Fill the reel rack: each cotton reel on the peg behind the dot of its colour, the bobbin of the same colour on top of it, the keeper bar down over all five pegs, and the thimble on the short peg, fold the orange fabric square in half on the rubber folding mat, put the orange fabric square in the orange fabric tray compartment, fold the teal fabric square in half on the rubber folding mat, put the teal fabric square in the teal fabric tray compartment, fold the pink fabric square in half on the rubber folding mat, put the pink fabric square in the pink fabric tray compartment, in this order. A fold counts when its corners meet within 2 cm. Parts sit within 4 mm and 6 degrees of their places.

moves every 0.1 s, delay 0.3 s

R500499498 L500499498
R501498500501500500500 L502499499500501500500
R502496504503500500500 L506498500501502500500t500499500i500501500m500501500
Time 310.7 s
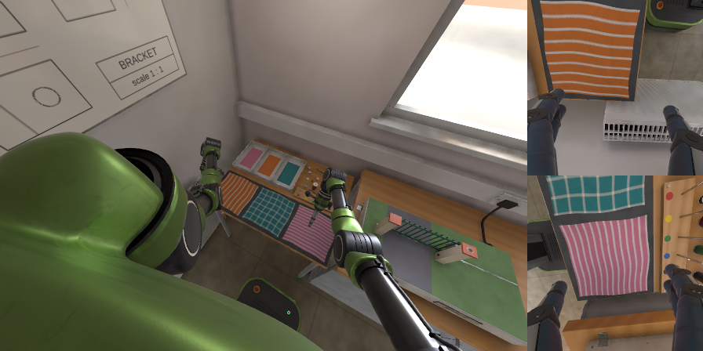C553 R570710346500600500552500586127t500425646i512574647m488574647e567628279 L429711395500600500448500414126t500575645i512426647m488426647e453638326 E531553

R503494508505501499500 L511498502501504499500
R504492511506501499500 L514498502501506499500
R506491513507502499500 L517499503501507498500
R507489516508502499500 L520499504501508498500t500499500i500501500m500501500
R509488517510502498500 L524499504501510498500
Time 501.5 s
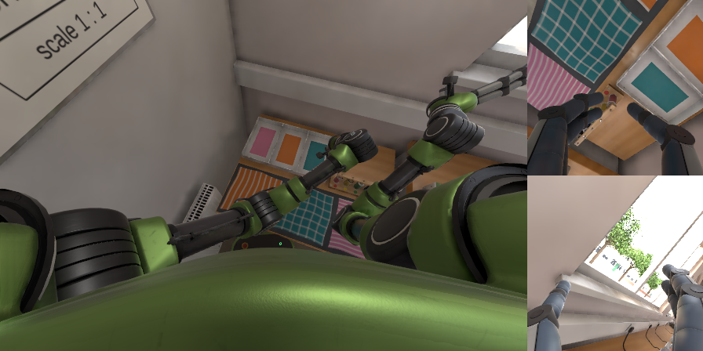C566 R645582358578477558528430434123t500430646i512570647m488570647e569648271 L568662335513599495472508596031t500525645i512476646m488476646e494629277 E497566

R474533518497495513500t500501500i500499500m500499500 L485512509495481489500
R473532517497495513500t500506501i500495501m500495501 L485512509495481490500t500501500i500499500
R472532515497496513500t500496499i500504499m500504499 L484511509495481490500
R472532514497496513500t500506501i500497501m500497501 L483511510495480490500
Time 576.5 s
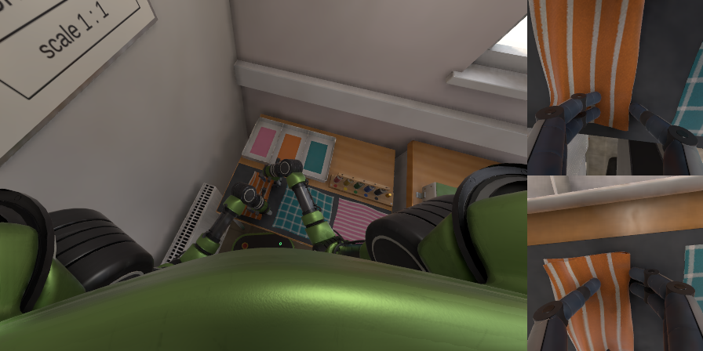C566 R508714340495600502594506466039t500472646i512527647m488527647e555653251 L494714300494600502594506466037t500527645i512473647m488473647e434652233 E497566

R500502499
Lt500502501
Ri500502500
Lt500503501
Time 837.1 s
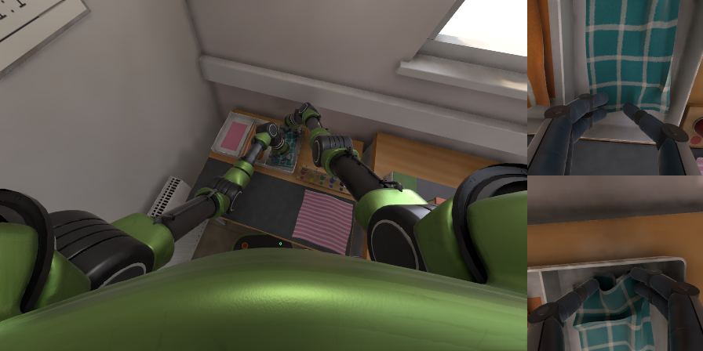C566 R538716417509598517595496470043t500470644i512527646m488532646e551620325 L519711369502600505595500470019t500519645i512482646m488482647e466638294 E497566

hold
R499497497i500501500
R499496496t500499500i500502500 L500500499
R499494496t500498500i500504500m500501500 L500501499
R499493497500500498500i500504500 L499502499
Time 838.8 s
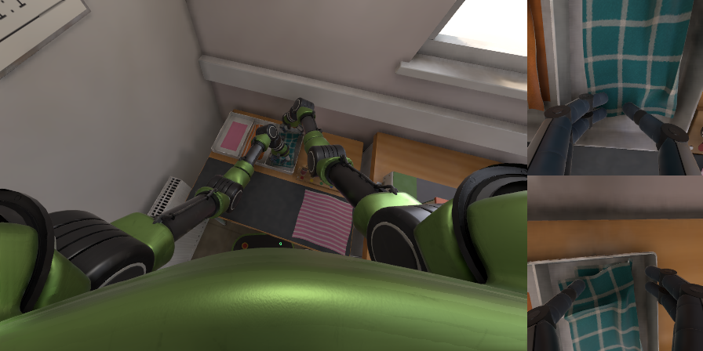C566 R541709413526596512593479471087t500447645i512551647m488551647e549628318 L519715369502600505595500470019t500519645i512482646m488482647e466637295 E497566

L499501499
hold
hold
hold
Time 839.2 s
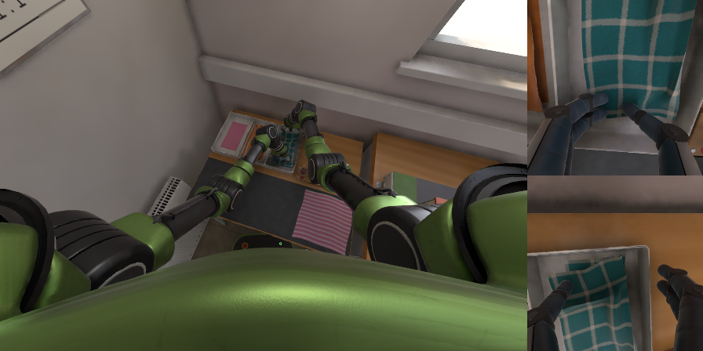C566 R542710411526596512593479471118t500432645i512566647m488566647e549631315 L519716369502600505595500470019t500519645i512482646m488482647e466637295 E497566

hold
hold
R500499499
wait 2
R499499499
hold
R499499499
hold
R497499500
R493500501 Lm500499500
R489500502 Lm500499501
R489501502
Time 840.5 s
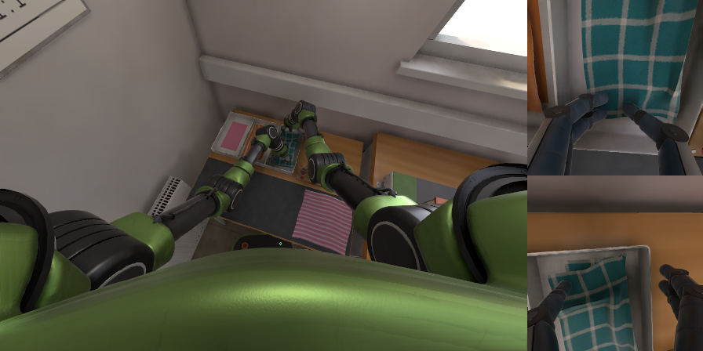C566 R542710411526596512593478471119t500431645i512567647m488567647e549630316 L519716369502600505595500470019t500519645i512482646m488482646e466637295 E497566

R492502501 Lm500499501
R495504500
R498503499
R499502499
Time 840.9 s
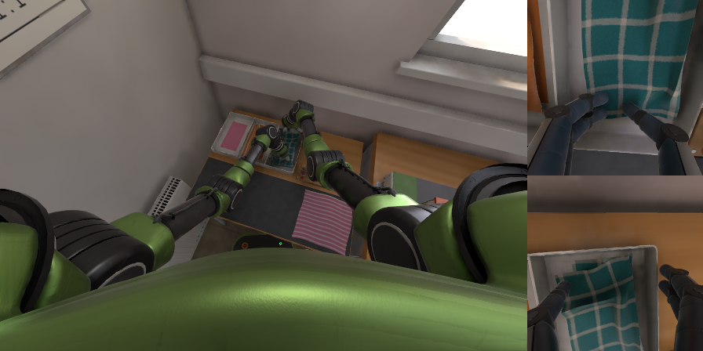C566 R539711412526596512593478471119t500431645i512567647m488567647e548629317 L519716369502600505595500470019t500519645i512482646m488482647e466637295 E497566

hold
Lm500498500
hold
hold
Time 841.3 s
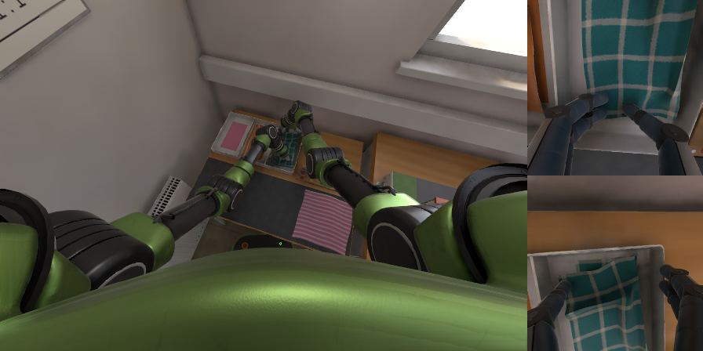C566 R538712413526596512593478471119t500431645i512567647m488567647e547627319 L519716369501600505595500470019t500519645i512482646m488482647e466637295 E497566

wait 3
Rm500500499 L500500499
hold
R500500499
L499500498
Lm500500501
Rm500500501
hold
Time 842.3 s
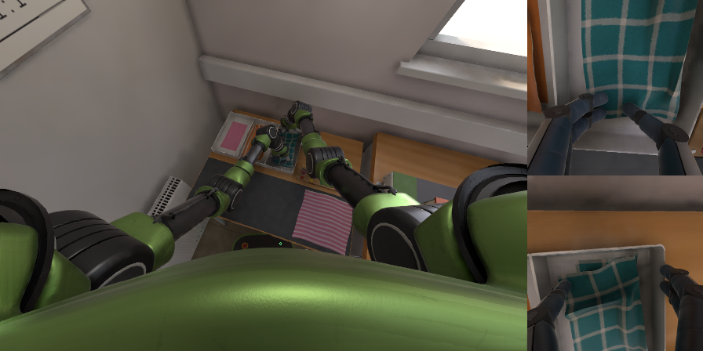C566 R538712413526596511593478471119t500431645i512567647m488568646e547627319 L519716369501600505595500470020t500519645i512482646m488481646e466637296 E497566

Rm500499501
hold
R500500498
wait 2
R499497499499500496500
R498495499498500493500 Lm500499500
hold
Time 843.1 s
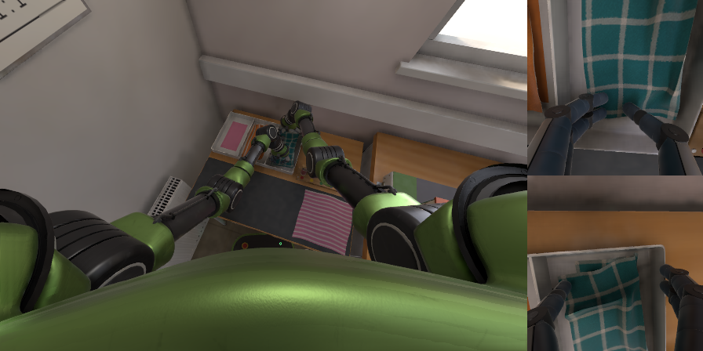C566 R538712413526596511593478471119t500431645i512567647m488568646e547627319 L519716369501600505595500470019t500519645i512482646m488482647e466637296 E497566

R499497499499500497500
hold
L500500499
hold
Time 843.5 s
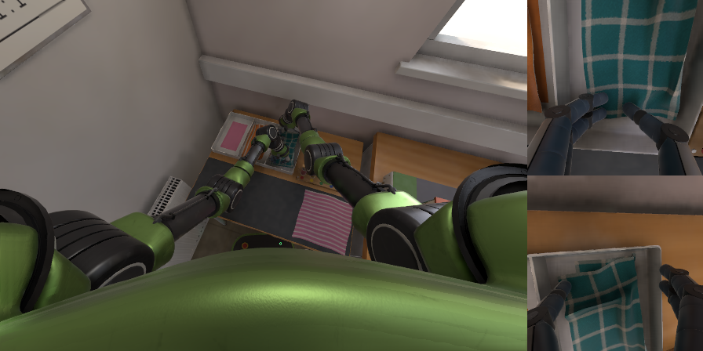C566 R538711413532594510592472471119t500431645i512567647m488567647e546625321 L519716369501600505595500470019t500519645i512482646m488482646e466637295 E497566

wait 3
Rt500501501
hold
R500500498 Lm500500501
Rt500501500
R500500498
hold
R500499498
hold
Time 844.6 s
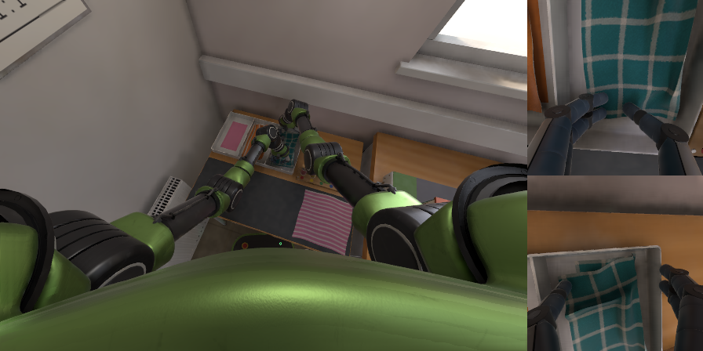C566 R540710414532594509591472471119t500432646i512567647m488567647e547623322 L520714370501600505595500469019t500519645i512482646m488482647e467636297 E497566

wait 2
R500499499
R501499501 Lm500499500
R503499502
R504499503
R504499503
R503499503
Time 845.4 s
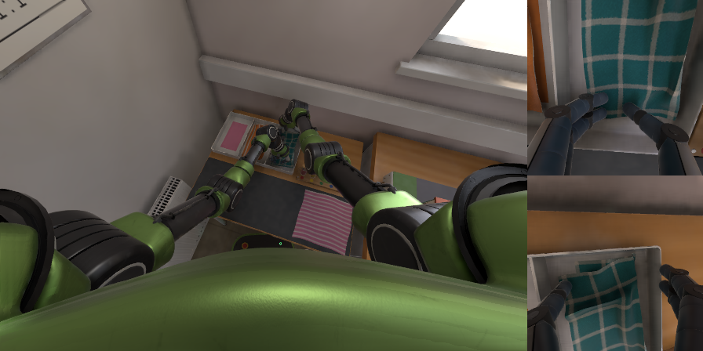C566 R540710414532594509591472471119t500432646i512567647m488567647e547623322 L520714370501600505595500469019t500519645i512482646m488482647e467636297 E497566

R504499503
R504499502
R505499502
R505499501
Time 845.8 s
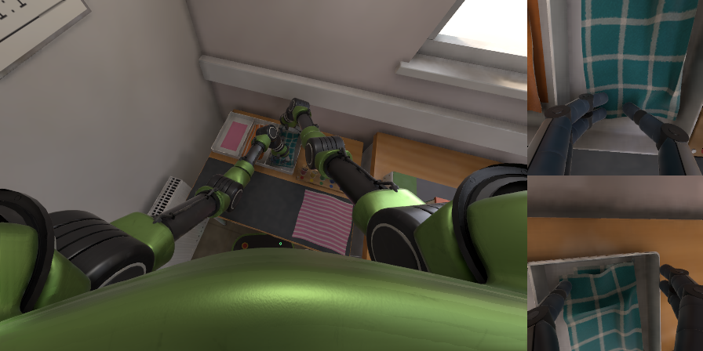C566 R542710416532594509591472471119t500432646i512567647m488567647e547619326 L520714370501600505595500469019t500519645i512482646m488482646e467636297 E497566

R504499500
hold
R501499498
hold
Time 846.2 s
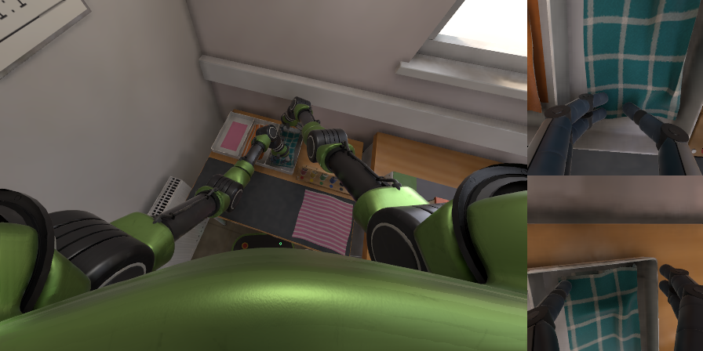C566 R544710418532594509591472471119t500431645i512567647m488567647e548614329 L520714370501600505595500469019t500519645i512482646m488482646e467636297 E497566

hold
hold
hold
hold
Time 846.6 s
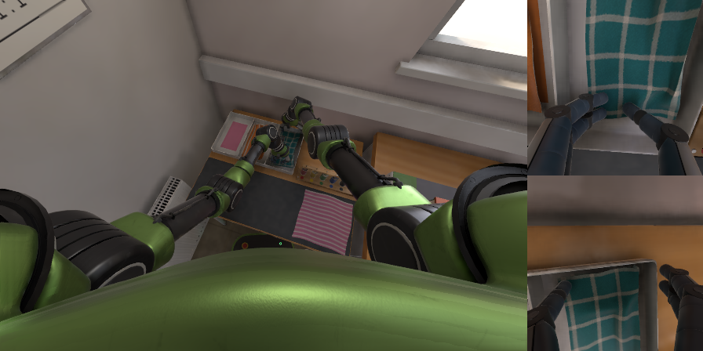C566 R544710418532594509592472471119t500431645i512567647m488567647e548613331 L520714370501600505595500469019t500519645i512482646m488482646e467636297 E497566

R501498496 Lm500500501
R502498495
R503498494
R504499494
hold
R502498496
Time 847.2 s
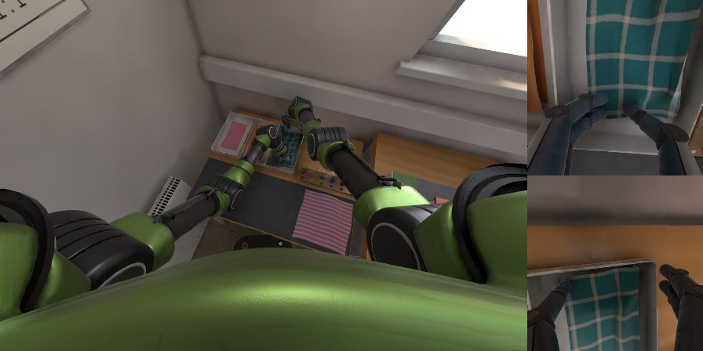C566 R542711417532594510592472472119t500431645i512567647m488567647e547616328 L519716369501600505595500470019t500519645i512482646m488482647e466637296 E497566

R501498497
Lm500499500
hold
hold
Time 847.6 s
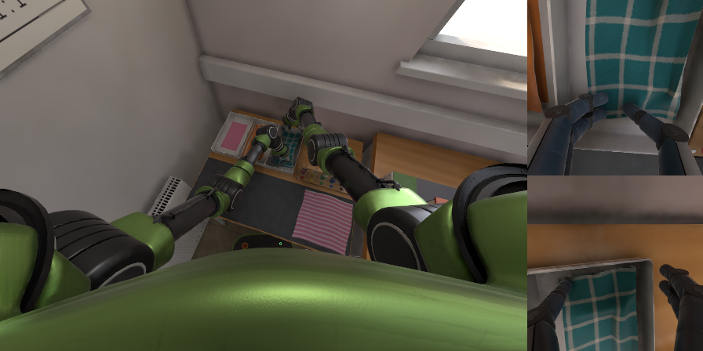C566 R543711416532594509592472472119t500432646i512567647m488567647e548620326 L519716369501600505595500470019t500519645i512482646m488482647e466637296 E497566

R500497498 L499498499
R499495498 L499496499m500499501
R499491497 L499492499
R498488496t500499500 L499489499
R497487494 L499486500m500501499
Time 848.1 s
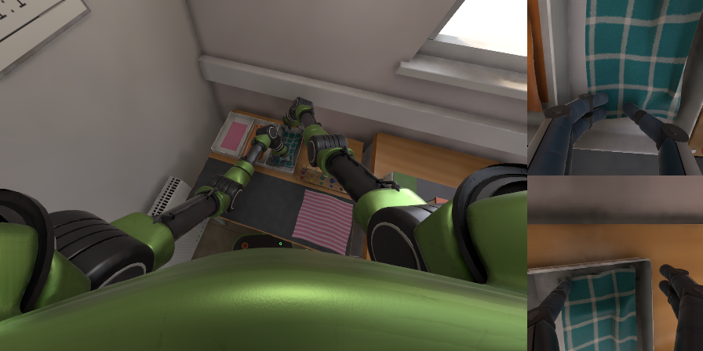C566 R543711416532594509592472472118t500432646i512567647m488567647e548620325 L519715369501600505595500470020t500519645i512482646m488482647e466637295 E497566

R496486493 L498485501
R495487492 L497485502
R495487492500500501500 L496486502
R495488491501500503500 L496485502
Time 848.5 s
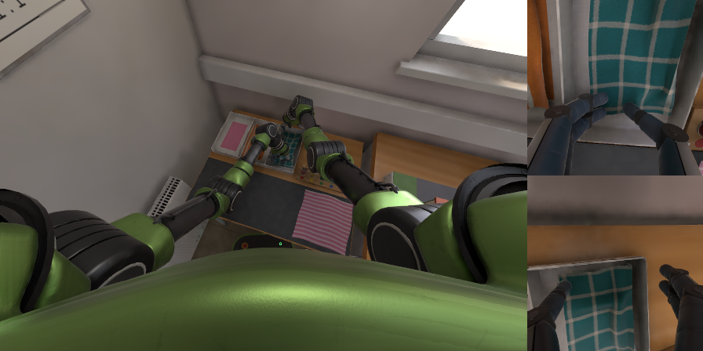C566 R543708415532594509592472472119t500431646i512567647m488567647e548624322 L519712369502600505595500470020t500519645i512482646m488482647e466638294 E497566

R495488491502500505500 L495485502
R495487492503501507500 L495485503
R495487493503500509500 L495486503
R495487494503500509500 L495486504
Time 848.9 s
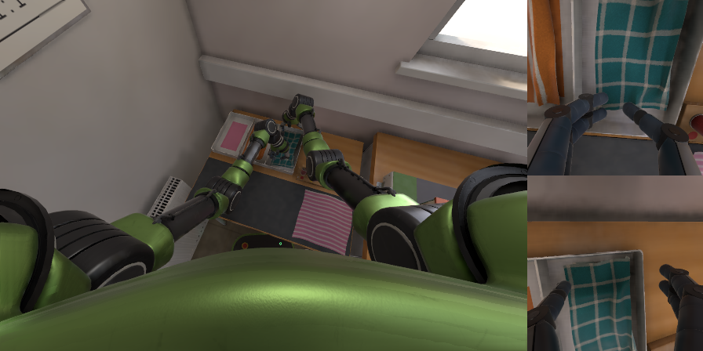C566 R541703412529595511592475471119t500431646i512567647m488567647e548630315 L517706370502600505595500470019t500519645i512482646m488482646e465638294 E497566

R495487495503500509500 L495486503
R494487495503500508500 L495486503
R494488496503500507500 L496487502
R495491496502500505500 L497489502
